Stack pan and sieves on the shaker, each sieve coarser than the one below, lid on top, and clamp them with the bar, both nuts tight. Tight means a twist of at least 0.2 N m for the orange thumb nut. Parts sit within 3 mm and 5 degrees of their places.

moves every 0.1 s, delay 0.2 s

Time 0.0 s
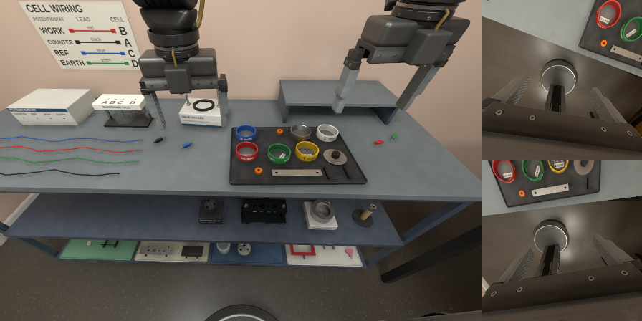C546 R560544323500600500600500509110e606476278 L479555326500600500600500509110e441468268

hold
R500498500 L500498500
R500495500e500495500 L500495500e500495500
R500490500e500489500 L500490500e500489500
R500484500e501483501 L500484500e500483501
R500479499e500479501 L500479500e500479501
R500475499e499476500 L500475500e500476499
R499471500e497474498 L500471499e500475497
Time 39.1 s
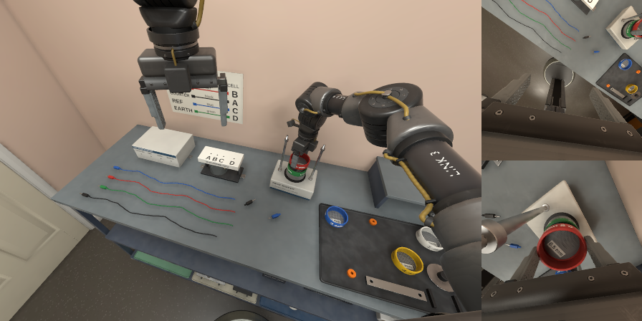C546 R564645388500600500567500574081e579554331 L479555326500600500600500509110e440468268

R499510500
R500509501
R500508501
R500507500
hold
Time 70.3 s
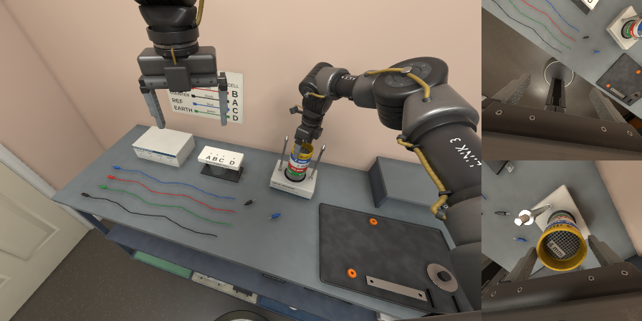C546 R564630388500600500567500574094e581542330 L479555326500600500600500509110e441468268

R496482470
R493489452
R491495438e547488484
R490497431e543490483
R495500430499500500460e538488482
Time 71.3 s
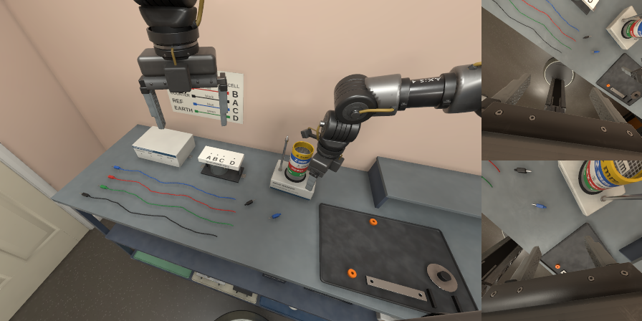C546 R566625342501600501567499574073e613531317 L479555326500600500600500509110e441468268

R562528468e552525458
R561527469
R559525469
R559525468
R559525469
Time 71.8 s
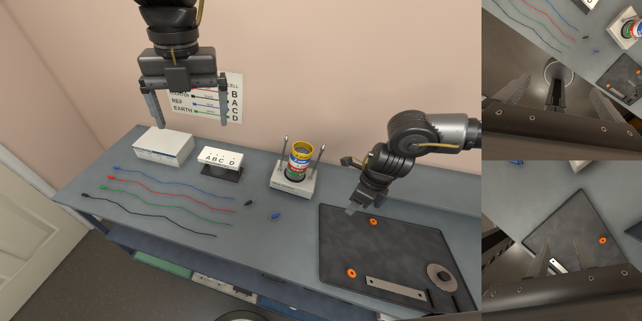C546 R592637327499600500567501574044e638541298 L479555326500600500600500509110e440468268

R560527469
R561527470
R561526470
R559525470
R560526469
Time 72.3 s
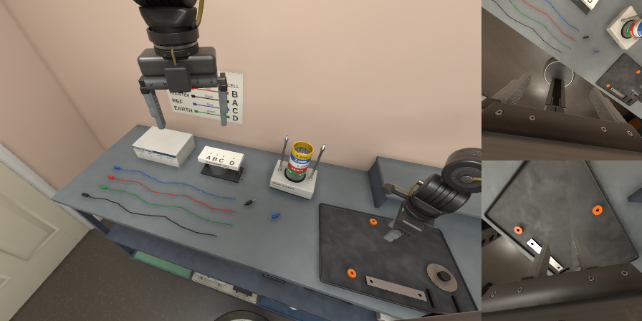C546 R622650312500600499567501574044e656552271 L479555326500600500600500509110e440468268

R560526469
R561526470
R557524471
R550521474
R539517480
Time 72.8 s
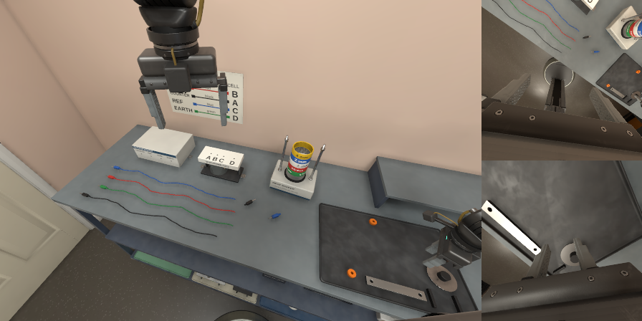C546 R655664296500600499567501574044e661557250 L479555326500600500600500509110e440468268

R527511487
R514506493
R506502497
R501500500
hold
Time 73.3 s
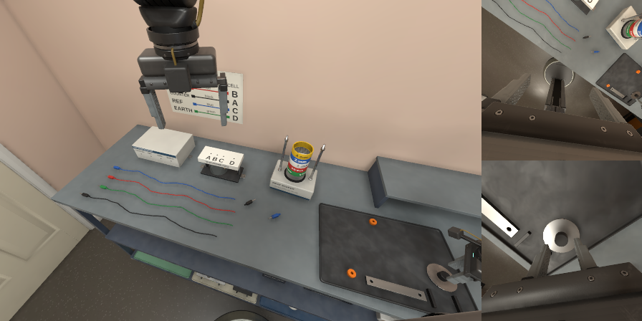C546 R670670288500600499567501574044e661557245 L479555326500600500600500509110e440468268

hold
hold
hold
R499499500
hold
R499499500
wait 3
R500504500
R499509500
R499516500
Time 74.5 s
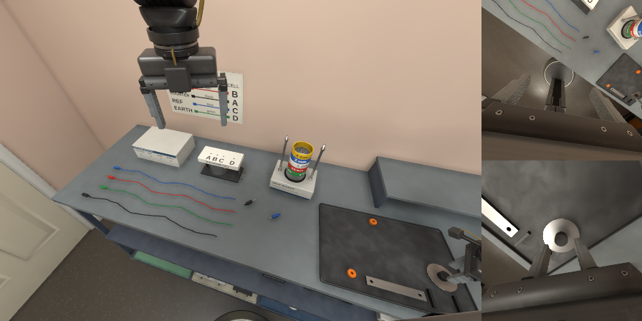C546 R670670288500600499567500574044e661557245 L479555326500600500600500509110e440468268

R498520499
R499518500501500500500
R499513500501500500475
R499507500
hold
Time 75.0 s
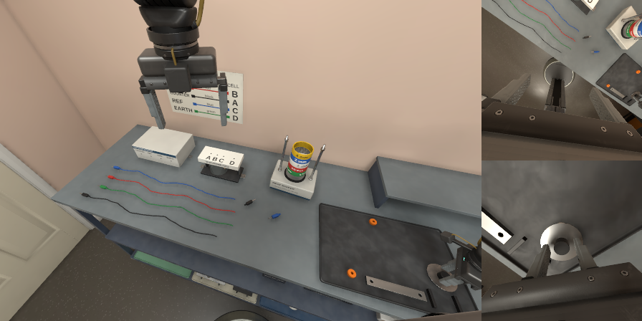C546 R670678288500600500567500574044e661558251 L479555326500600500600500509110e440468268

hold
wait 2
R500498500
R500493500
R499485500
R494476505
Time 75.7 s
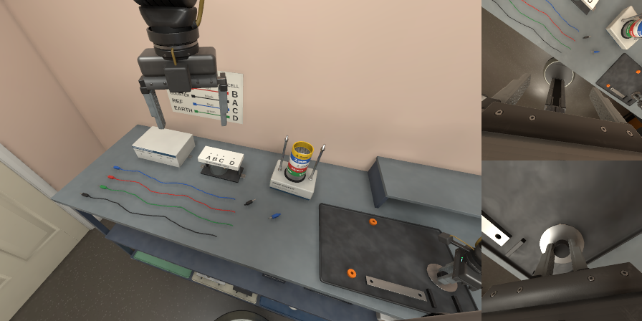C546 R669679288500600500567500574027e660559253 L479555326500600500600500509110e440468268

R486471512
R472476526
R460485538
R451491547499500500500
R448492550e489505545
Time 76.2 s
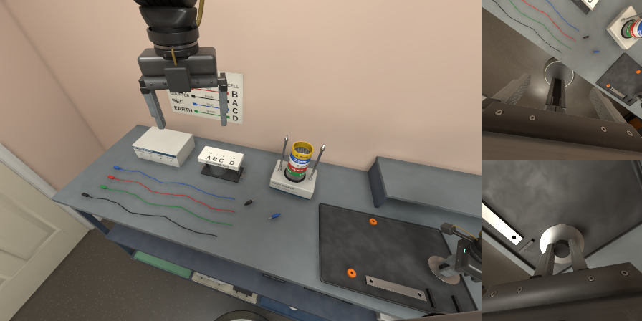C546 R664669293500600501567499574027e661557248 L479555326500600500600500509110e440468269

R446489549
R445485546
R445479544
R446476541
R445471539
